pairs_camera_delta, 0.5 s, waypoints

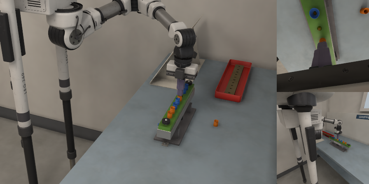R 164 1 1396, -2 88 47, 93 19 -31, 0. Base. Camera 797, 3 -88 -47

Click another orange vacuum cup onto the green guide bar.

position x=+0 y=+2 z=+1 rotation rx=+0.0 ry=+0.0 rz=+0.1 | base forward=+0 left=+0 turn_left=+0.0
